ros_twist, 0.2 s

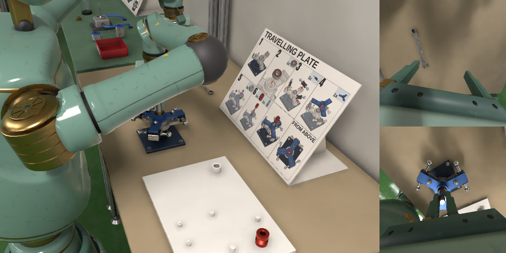R 387 68 118, 0 0 -100, 95 -31 0, 16. L 553 361 140, 0 0 -100, -95 32 0, 110. Base. Camera 107 -796 640, 33 76 -56, 92 -40 0

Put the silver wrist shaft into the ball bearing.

right_twist: {linear: {x: 0.000, y: 0.004, z: -0.004}, angular: {x: 0.01, y: 0.02, z: 0.00}}
right_gripper: {position: 0.010}
left_twist: {linear: {x: 0.000, y: 0.000, z: 0.000}, angular: {x: 0.00, y: 0.00, z: 0.00}}
left_gripper: {position: 0.110}
cmd_vel: {linear: {x: 0.000, y: 0.000}, angular: {z: 0.00}}
